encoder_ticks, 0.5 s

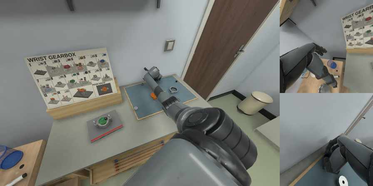R joints 30 33 8 49 -9 -62 82, 624 -641 10, 26 -2 -97, 8 -100 4, 3, tips 17 31 106, 25 57 108, 6 44 72, -13 40 64. L joints 89 87 -48 111 -96 103 -115, 480 218 432, 0 0 -100, -92 -40 0, 96, tips 17 13 122, 29 -106 123, 6 -107 125, -18 -107 121. Torso joints 725. Base. Head -38 45. Camera 114 -51 602, 55 -44 -71, -62 -78 0
2392,2423,2142,2604,1944,1347,2979,3,17,31,106,25,57,108,6,44,72,-13,40,64,3064,3040,1504,3315,950,3216,741,96,17,13,122,29,-106,123,6,-107,125,-18,-107,121,725,0,0,2048,1611,2560

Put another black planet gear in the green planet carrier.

2336,2417,2168,2755,1979,1290,2891,0,18,35,105,24,53,107,6,44,67,-13,40,59,3064,3042,1505,3316,951,3216,741,96,17,13,122,29,-106,123,6,-107,125,-18,-107,121,724,0,0,2048,1611,2560
